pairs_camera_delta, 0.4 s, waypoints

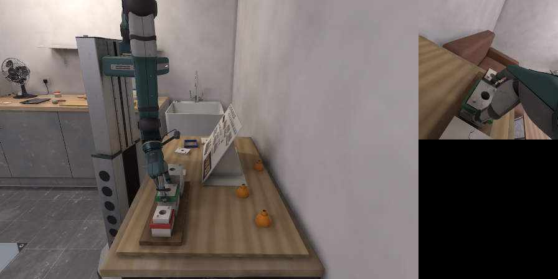R -140 169 734, 28 90 34, -1 36 -93, 53, tips 15 1 125, 15 92 126, 6 45 63. Base. Camera 528, 2 -93 -36

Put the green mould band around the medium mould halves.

position x=+0 y=+3 z=+1 rotation rx=-0.4 ry=-0.5 rz=+0.3 grip=-15 thumb thumb_x=+0 thumb_y=+9 thumb_z=+1 index index_x=+0 index_y=-9 index_z=+1 middle middle_x=+0 middle_y=+0 middle_z=+0 | base forward=+0 left=+0 turn_left=+0.0
